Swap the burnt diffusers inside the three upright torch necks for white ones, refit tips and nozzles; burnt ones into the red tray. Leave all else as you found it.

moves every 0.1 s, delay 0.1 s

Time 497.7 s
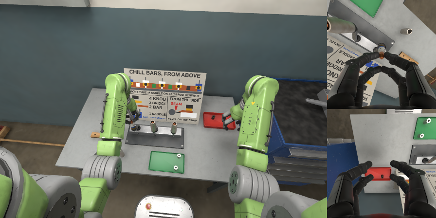C555 R579654336500600501400500508040t518472647i518528647m482528646r482472646e556609264 L456664352500600500409500458008t519512645i518488645m482495642r482505642e452621278 E505555

L503499499500519500500
L503499498500519500500
L504499498501519500500
L504500498500519499500
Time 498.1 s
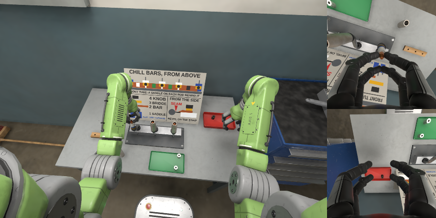C555 R579654336500600501400500508040t518472647i518528647m482528646r482472646e556609264 L457664353500600500401500486008t519512645i518488645m482495642r482505642e452620278 E505555

L503499497500519499500
L503499497500519500500
L503499498500519500500
L503499497500519500500
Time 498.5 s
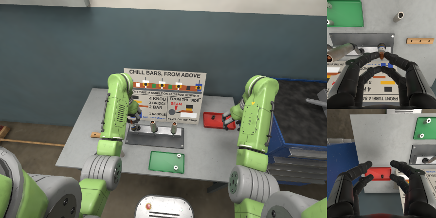C555 R579654336500600501400500508040t518472647i518528647m482528646r482472646e556609264 L459664352500600500401500515008t518512645i518488645m482495642r482505642e452619277 E505555

L503499497500519500500
L502499497500518500500
L502499497500518500500
L502499496500519500500
